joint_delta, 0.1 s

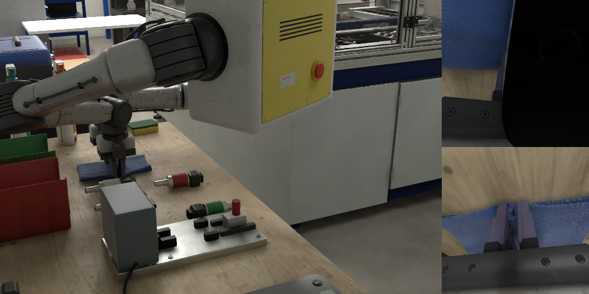R joints 52 7 -66 71 -126 93 82, 540 9 19, -8 4 -100, -46 -89 0, 10. L joints 70 25 -101 103 63 -72 56, 451 55 19, 8 -4 -100, -46 -89 0, 10. Torso joints 456. Base. Camera -672 941 604, 61 -72 -35, -77 -64 -2

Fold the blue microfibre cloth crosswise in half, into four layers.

R505504502518499513515495 L517500495509518494500495 B500500500
